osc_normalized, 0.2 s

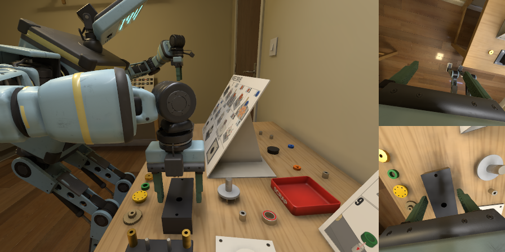R 520 -440 36, 0 0 -100, 100 0 0, 72. L 448 363 248, 0 0 -100, 0 -100 0, 110. Base. Camera 570 -757 297, -6 95 -30, 100 5 -5

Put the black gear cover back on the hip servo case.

[0.005, -0.007, -0.019, 0.000, 0.000, 0.000, -0.31, 0.000, 0.000, 0.000, 0.000, 0.000, 0.000, -1.00, 0.000, 0.000, 0.000]
